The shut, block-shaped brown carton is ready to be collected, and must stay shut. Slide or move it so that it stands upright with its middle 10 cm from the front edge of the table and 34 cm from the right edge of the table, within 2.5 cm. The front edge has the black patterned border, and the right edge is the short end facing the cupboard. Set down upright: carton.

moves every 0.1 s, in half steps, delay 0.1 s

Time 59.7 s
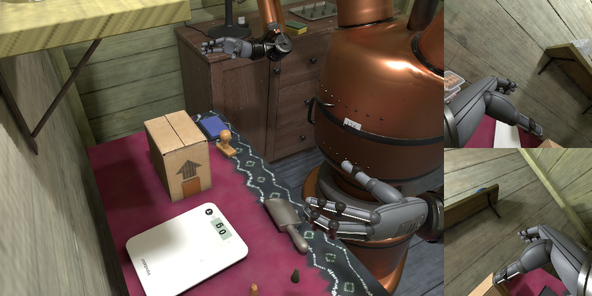C539 R498600475449493415416486552080t513490603i518589604m503590605r489590602e537553550 L536585329426493567567504574080t513510603i518411604m503411605r489410602e616524334

hold
Rt506503501i500503499m500501500
Rt531522501i501508497m500508499r500503499
Rt549548489i503521488m500521494r499511496
Rt543570472i504527481m500528489r497524487
Rt510576460i504523481m500525486r496526483
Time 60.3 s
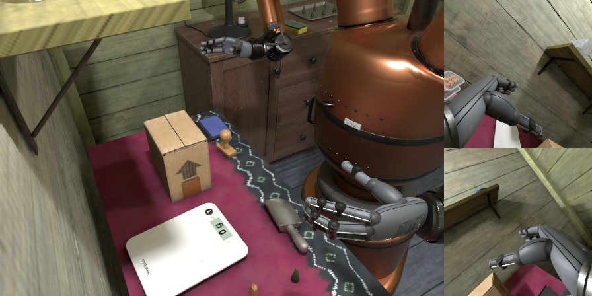C539 R498600475449493415416486552072t553519601i519602598m503604602r489597600e537553550 L536585329426493567567504574080t513510603i518411604m503411605r489410602e616524334

Rt489554469i502514486m500519486
Rt482528484i501505494r498510491
Rt488510495m501506494
Rt492505498i500500499r500502498
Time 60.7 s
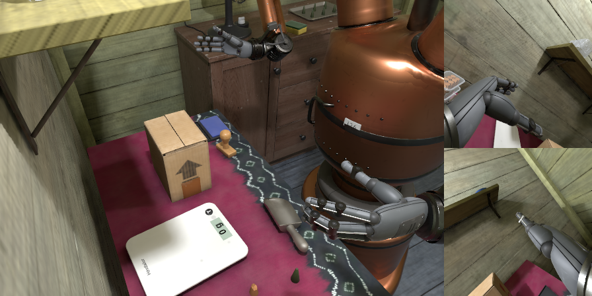C539 R498600475448493415416486552027t553583565i522619584m503627587r485621583e537553550 L536585329426493567567504574080t513510603i518411604m503411605r489410602e616524334

Lt506497501i500497499m500499500
Rt497501500i500501499 Lt531478501i501492497m500492499r500497499
Rt499501499i500501499 Lt549452489i503479488m500481496r499489496
Lt543430472i504473481m500470487r497477487
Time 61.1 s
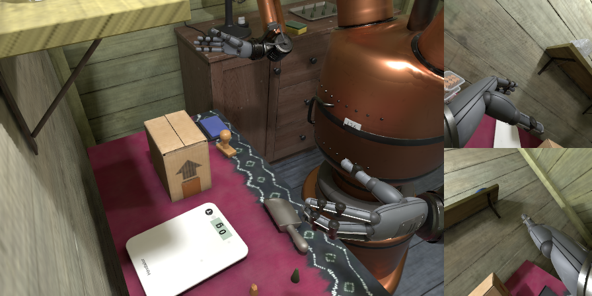C539 R498600475448493415416486552024t546587563i522618585m504629585r485622582e537553550 L536585329426493567567504574080t531500605i518406602m503406605r489408602e616524334

Ri500501498 Lt510424460i504477481m500471483r496474483
Lt489446469i502486486m500484489
Lt482472484i501495494m500492493
Ri500501499 Lt488490496m501496495r499496496
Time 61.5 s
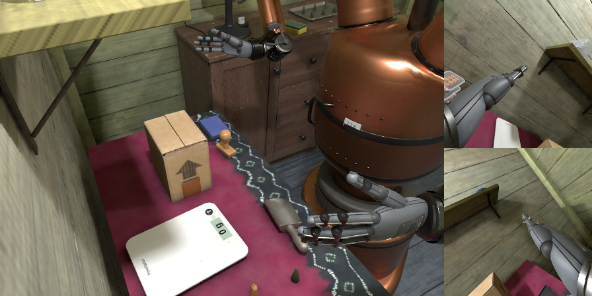C539 R498600475448493415416486552023t547587562i522617586m504629585r485622582e537553550 L536585329426493567567504574029t557420566i522381584m503375590r486381585e616524334

Ri501503496 Lt492495499i500500499
R496496491501498494500 L492500517503500495500
R491492479502494484500 L480502541505500487500t497498499i500499499
R485488468502490474500 L468502564509502480500i500499499m500500501
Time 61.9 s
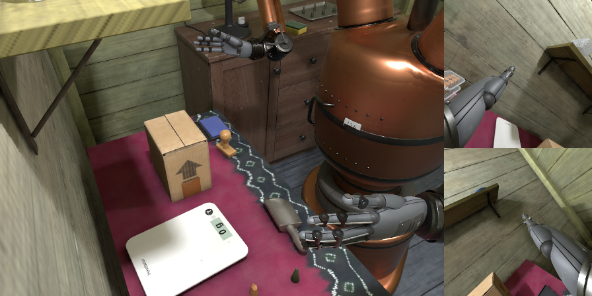C539 R498600473449495414415488551023t547587562i522618585m504629585r485622582e536550549 L535585331426494567567501574023t547414564i522383586m504372585r485378582e615522335

R483486461503488468500 L461504577513502472500
R482486457504486466500 L456504580513502470500t501500499i500499498m499500500
R479486458504486466500 L457504578513502470500
R477486460506486465500 L457504576513502470500t500500499m500499499
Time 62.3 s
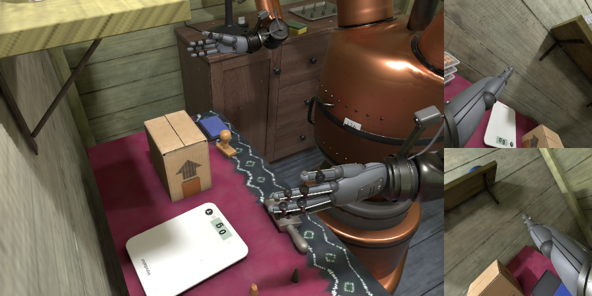C539 R494598465459508409410508542023t547587562i523618585m504629585r485622582e532535544 L526586348427502568566481572023t547413563i522382585m504372586r485378582e608513339

R475486459506486465500 L456506574511502470500t499500500i500499499
R474488461504486466500e496426466 L456506572511502470500i501497496
R472490463504486464500e502434467 L456506572513500470500
R471490464504486464500 L457506568513500470500
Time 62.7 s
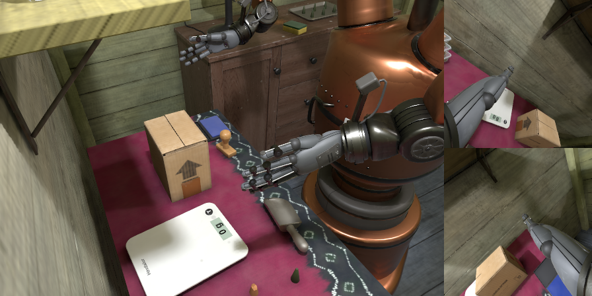C539 R490596456473521406411531532023t547587562i523618585m504629585r485622582e530519536 L516588364429512570561459568024t546413562i522382585m504371585r485378582e600507346

R472492463506486466500 L456508564513502470500
R472494463506486466500 L455510561513502472500
R471494464504486464500e494460457 L455510559511502472500
R469496466504486464500e491470459 L456510557511502470500
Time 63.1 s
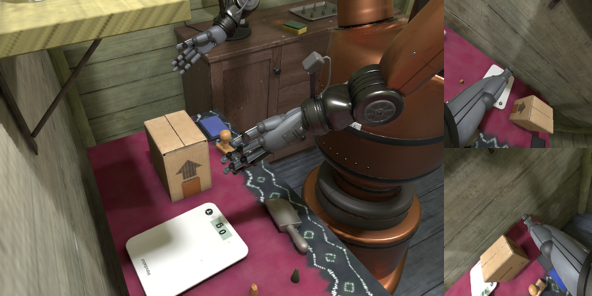C539 R484595447490529405418552525023t547587562i523618585m504629585r485622582e530509528 L507590378433519572550441563024t546413562i522382585m504371585r485378582e591504352

R469500466506486466500e486494472 L456510555513500470500
R469502468506486466500e483520492 L457512553513500470500
R468504470504486464500e478544507 L455514549513502470500
R468508472504486464500e471566510 L458516548513502470500
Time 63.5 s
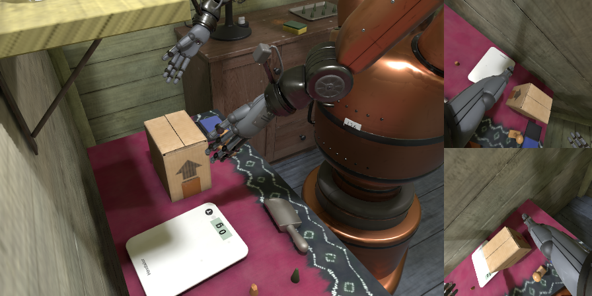C539 R478595440509533406432571519023t547587562i523618585m504629585r485622582e526513525 L497593390439526575536425555024t546413562i522382585m504371585r485378582e584507356

R468510472506486465500e467568498 L459516544511502470500
R473508473505486468500e468562486 L462516538510502474500
R480508479504488476500e473552483 L471512528509500480500
R489506487501494486500e482538490 L484508517505500487500
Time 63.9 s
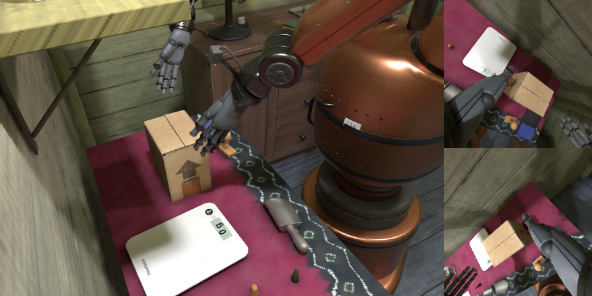C539 R472597434527532409450585516023t547587562i523618585m504629585r485622582e519526523 L489597399446531578520414548024t546413562i522382585m504371585r485378582e577515356

R495500495501498494500e493518496 Li500497497
R500500500500500498500e499502498
L502498500
hold
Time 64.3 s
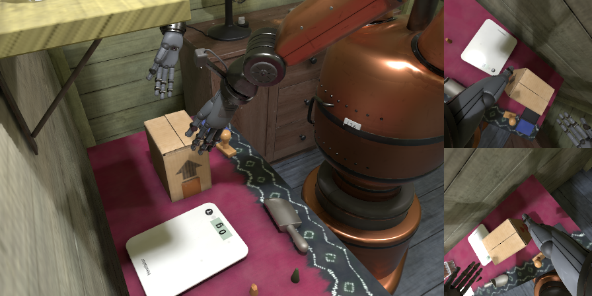C539 R471598433530532410454587515023t547587562i523618585m504629585r485622582e518528523 L487598400448532579516413546025t546413562i523380582m504371585r485378582e576516357

Li500499499
R499512498 L500512500
R497532493500498500500 L497532497500498500500
R493550486 L490552498
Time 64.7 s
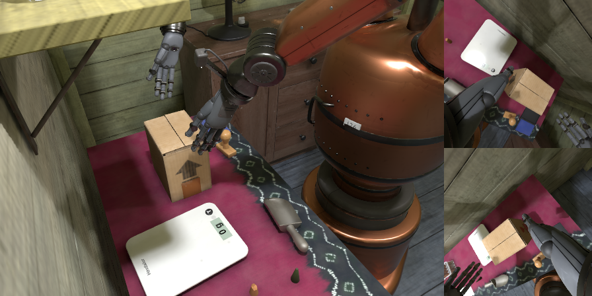C539 R471599433530532410454587515023t547587562i523618585m504629585r485622582e517531522 L487599400447532579516413546025t546413562i523379581m504371585r485378582e575518357

R491562477500498500500 L483562502
R494558472 L477558509
R499548471 L475548517
R503530472 L480532522
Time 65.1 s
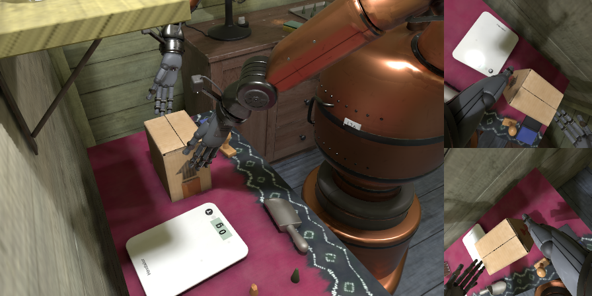C539 R470612427531531410454587514023t547587562i523618585m504629585r485622582e514540516 L483612401447532579516413546025t546413562i523379581m504371585r485378582e569528358

R508516475 L485516521500498502500
R510506476 L487506522
R512502476 L489500522
R511500480 L491498520
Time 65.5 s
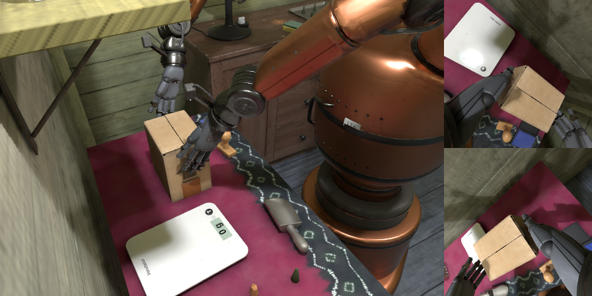C539 R471615422531532410453587515023t547587562i523618585m504629585r485622582e512541513 L480616406446532578516413547025t546413562i523379581m504371585r485378582e565530363

R507498487 L495500513
R504496493i500502497 L498496508i500502502m500501501
R503490495i500502497 L499490506
R503480497 L501480504i500502501m500502502
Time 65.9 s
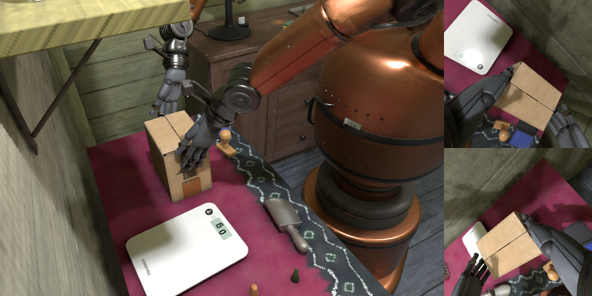C539 R473615420531532410453587515024t547587562i523620583m504629585r485622582e512539511 L479615408446533578516413547026t546413562i523379581m504370584r485377581e564529365

R507468496i499501497m499499501r500497503 L503466505i500501500m500502503r501501500
R514458495r500497503 L509458504
R517456496i500501497m499499502r500498502 L514456503i500501501
R514468495i500501497m500499502r500500499 L512466503m500503503
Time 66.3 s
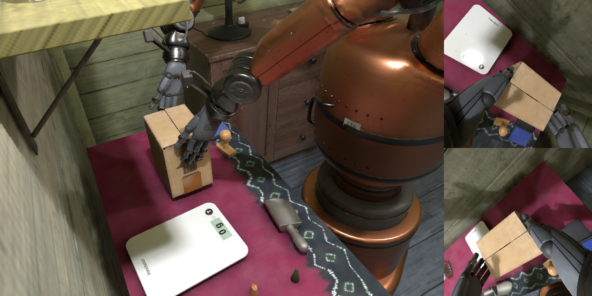C539 R474608420531532410453587516024t547587562i522620582m503629585r485621583e513533513 L480609408446533577516413547026t546413562i523379580m504370584r485378580e566522364

R507484496i500501497 Li499502503m500504504
Ri500501497r500500499 Li500501502m500503503r500501501
Ri500497500r500499500 Lr500503503
Ri500501496r500501499 Lm500503503r500501502
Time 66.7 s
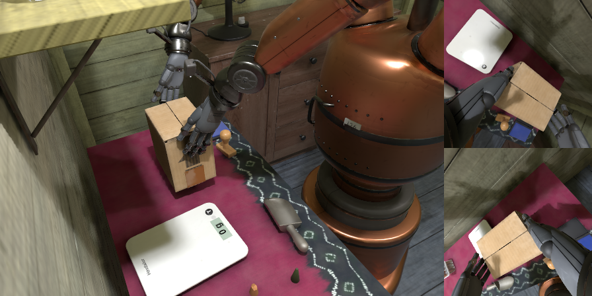C539 R475606419531533411453587516025t547587562i522621581m503630585r485622581e514532513 L481606407446533578516413547025t546413562i522379581m504370585r485378581e567521364

Ri500500497r500501499 Lr500502503
Ri501503494r500502499 Lm500503503r500501502
Ri501502499m501497503r500499501 Lm500503503
Ri500499503r500498503 Lm500503504r500500501
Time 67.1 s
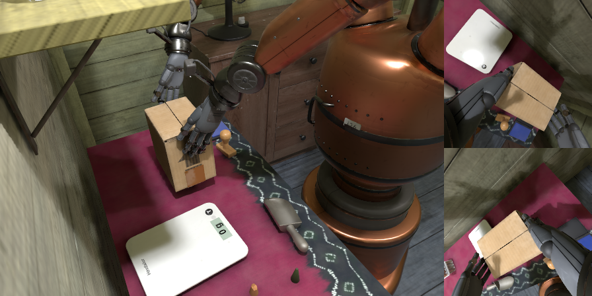C539 R475605419531532411453587516026t547587562i523622577m503631583r485624579e514532513 L481606408446533578516413547025t546413562i523380582m504371585r485379582e567521364

Ri500498505m501496504
Lr500500501
Ri500499501m500496504r500498503 Lr500500499
R506496493i500499502 L504496499m500503503r500500499
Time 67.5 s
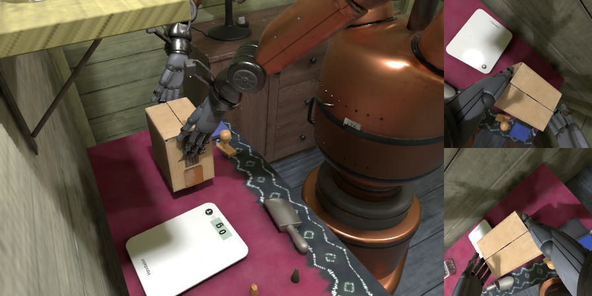C539 R475605419531533411453587516025t547587562i523622580m504630584r485623580e514532513 L481606408446533578516413547025t546413562i523380582m504371585r485378582e567521364

R515492479m500496504r501497503 L513492487r500501500
R531488464m500496504r501496504e499474477 L529488474r500499499
R554486453i499498502m500496505e501460469 L552486463i499500500m500503503
R573486452i499497503r500498501e504450466 L568486465
